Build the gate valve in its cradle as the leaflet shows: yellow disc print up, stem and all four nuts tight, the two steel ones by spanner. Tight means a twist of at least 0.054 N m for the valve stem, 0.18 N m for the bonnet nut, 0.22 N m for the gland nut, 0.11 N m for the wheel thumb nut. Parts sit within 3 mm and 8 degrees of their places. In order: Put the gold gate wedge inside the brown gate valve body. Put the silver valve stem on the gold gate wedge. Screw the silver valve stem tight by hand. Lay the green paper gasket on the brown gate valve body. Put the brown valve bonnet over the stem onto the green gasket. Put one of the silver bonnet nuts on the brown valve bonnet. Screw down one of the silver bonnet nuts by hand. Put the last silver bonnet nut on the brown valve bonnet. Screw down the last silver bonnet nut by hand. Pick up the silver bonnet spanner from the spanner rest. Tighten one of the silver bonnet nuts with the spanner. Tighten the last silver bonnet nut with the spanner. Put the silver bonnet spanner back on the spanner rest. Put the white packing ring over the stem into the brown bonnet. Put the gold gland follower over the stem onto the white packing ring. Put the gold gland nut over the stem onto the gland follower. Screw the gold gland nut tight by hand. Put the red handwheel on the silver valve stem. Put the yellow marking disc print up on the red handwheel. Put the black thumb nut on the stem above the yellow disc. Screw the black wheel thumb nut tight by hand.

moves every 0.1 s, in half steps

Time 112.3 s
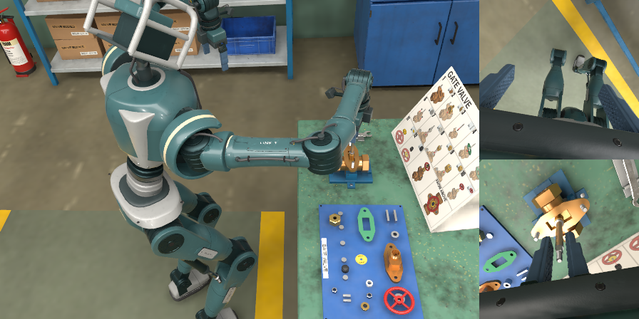C547 R565763514501600500531500595017e533705446 L461730582500600500554500416110e412694635

R500500500500392500500e500500500
R500500500500392500500
R500500500500392500500
R500502500500392500500
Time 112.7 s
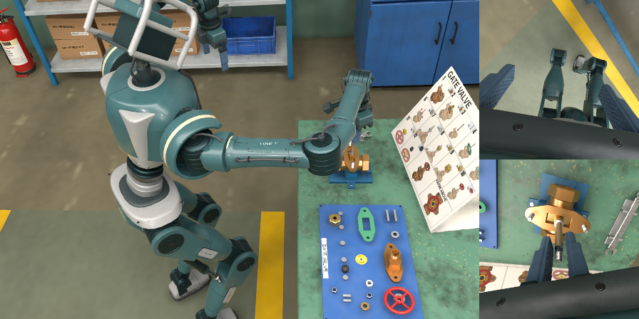C547 R565763514501600500453500588017e533706446 L461730582500600500554500416110e412694635

R500500500500400500500
R498500500498438500500
R500500500498478500500
R500500500
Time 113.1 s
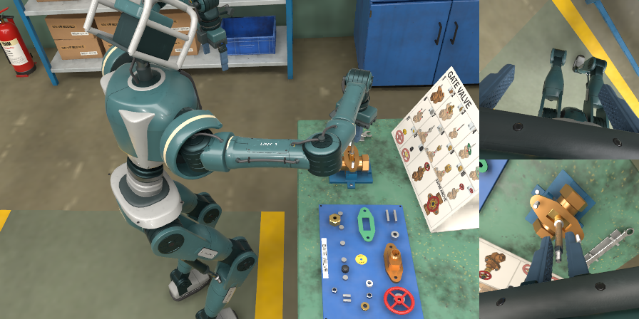C547 R565763514501600500423501564017e533707446 L461730582500600500554500416110e412694635

R500500500500500500482
hold
hold
hold
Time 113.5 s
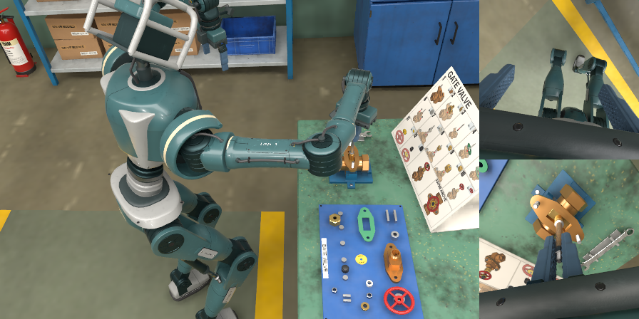C547 R565763514501600500423501564008e533707446 L461730582500600500554500416110e412694635

R500500500500508500500
R500500500500544500500e500492502
R500500500500582500500
R500500500500600500500
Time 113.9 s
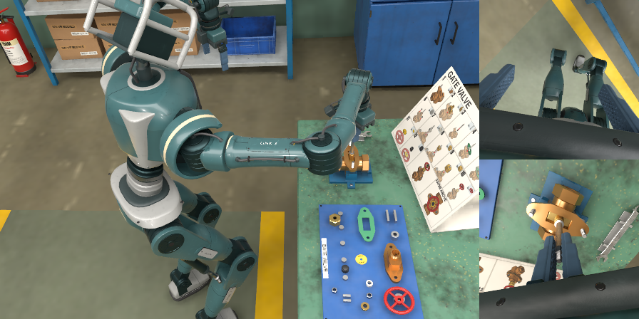C547 R565763514500600500456500590009e533706447 L461730582500600500554500416110e412694635

R500500500500602500500
R500500500500602500500
R500500500500604500500e500494502
R500500500500604500500
